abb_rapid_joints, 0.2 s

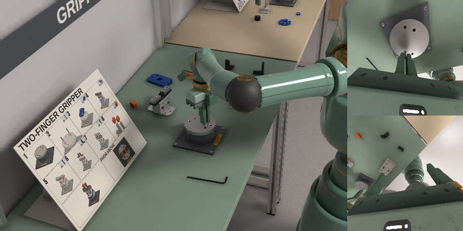R joints 140 50 -106 111 -99 119 -127, 408 -232 1171, -1 1 -100, -57 -82 0, 110. L joints 106 51 -107 105 122 -96 53, 480 261 947, -2 1 -100, -49 -87 0, 5. Torso joints 308. Base. Camera -18 1509 1923, 36 -73 -58, -91 -40 -6
T_ROB_R: MoveAbsJ [140.4,50.5,-105.6,111.3,-99.4,119.4,-126.5], vmax, fine, tool0;
T_ROB_R: g_MoveTo 110.0;
T_ROB_L: MoveAbsJ [106.5,50.8,-106.6,104.6,121.9,-96.0,52.7], vmax, fine, tool0;
T_ROB_L: g_MoveTo 4.6;
Set_torso [308.0];
Set_base [0.0,0.0,0.0];

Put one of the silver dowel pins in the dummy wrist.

T_ROB_L: MoveAbsJ [106.2,50.7,-106.6,104.5,121.7,-95.8,52.5], vmax, fine, tool0;
T_ROB_L: g_MoveTo 0.4;
Set_base [-0.1,0.0,0.0];
